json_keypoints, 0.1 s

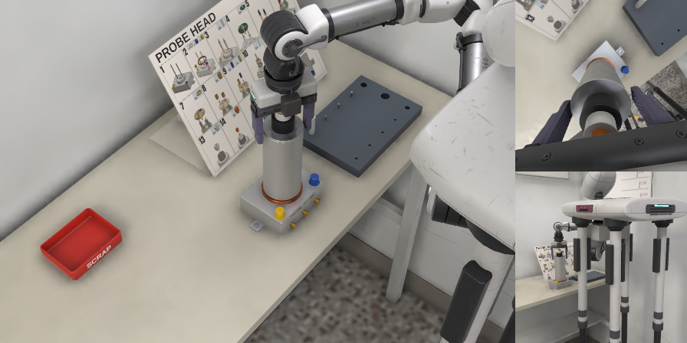R 601 42 218, 0 -1 -100, -39 -92 0, 86. Base. Camera -97 766 1258, 48 -45 -76, -70 -72 -1
{"arm": {"points": [600.6, 42.4, 338.2, 621.6, 90.4, 217.9, 579.8, -7.0, 218.4]}, "base": [0.0, 0.0, 0.000]}

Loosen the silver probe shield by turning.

{"arm": {"points": [601.5, 41.6, 338.4, 643.8, 72.9, 218.2, 558.9, 9.4, 218.6]}}
